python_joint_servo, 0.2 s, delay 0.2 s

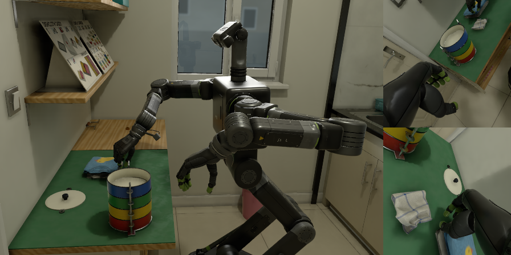R joints 86 36 -103 112 40 -58 48, 479 -72 89, 16 -18 -97, 76 65 0, 4, tips 15 33 124, 15 61 125, 6 44 74, -10 40 66, -22 40 59. L joints 88 128 -79 130 116 -61 -31, 226 435 245, 1 -1 -100, -87 50 -1, 50, tips 15 -15 125, 21 -79 126, 4 -80 125, -13 -79 122, -27 -82 109. Torso joints 278. Base. Camera 371 1274 700, -13 -94 -31, -99 13 3
right.servo_j([1.494, 0.626, -1.798, 1.952, 0.690, -1.007, 0.843])
right.gripper.move(0.004)
right.move_thumb(0.015, 0.033, 0.124)
right.move_index(0.015, 0.061, 0.125)
right.move_middle(0.006, 0.044, 0.074)
right.move_ring(-0.010, 0.040, 0.066)
right.move_little(-0.022, 0.040, 0.059)
left.servo_j([1.542, 2.231, -1.370, 2.268, 2.020, -1.068, -0.547])
left.gripper.move(0.050)
left.move_thumb(0.015, -0.015, 0.125)
left.move_index(0.021, -0.079, 0.126)
left.move_middle(0.004, -0.080, 0.125)
left.move_ring(-0.013, -0.079, 0.122)
left.move_little(-0.027, -0.082, 0.109)
torso.move(0.278)
base.move(0.000, 0.000, 0.000)

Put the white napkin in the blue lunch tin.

right.servo_j([1.500, 0.627, -1.798, 1.955, 0.704, -0.996, 0.822])
right.gripper.move(0.012)
right.move_thumb(0.015, 0.026, 0.125)
right.move_index(0.015, 0.070, 0.127)
right.move_middle(0.006, 0.044, 0.080)
right.move_ring(-0.010, 0.040, 0.068)
right.move_little(-0.021, 0.040, 0.059)
left.move_middle(0.004, -0.079, 0.125)
left.move_ring(-0.013, -0.080, 0.122)
left.move_little(-0.027, -0.081, 0.109)
